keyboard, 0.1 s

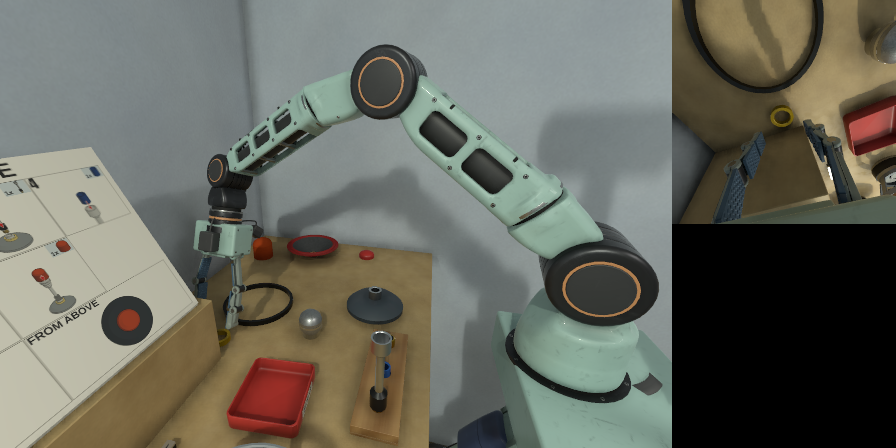R -245 390 541, -12 94 -32, 94 0 -35, 69. Base. Camera 455, 0 35 94, 100 1 0

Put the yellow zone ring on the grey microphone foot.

> f11 s1 x3
